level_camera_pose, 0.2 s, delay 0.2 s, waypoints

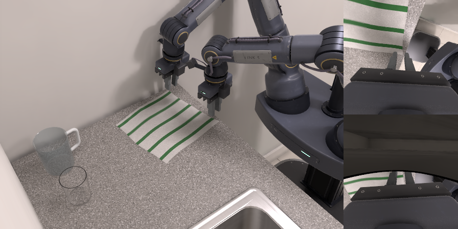R -43 838 1036, -10 99 11, 75 0 66, 20. L 95 837 899, 0 100 0, 68 0 73, 20. Camera 1797, -3 69 73, 100 5 0
R489709509490599511575500566020 L524709475500600500568500573020

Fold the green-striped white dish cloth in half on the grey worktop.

R489711509490599512578500563020 L524711475500600500571500570020
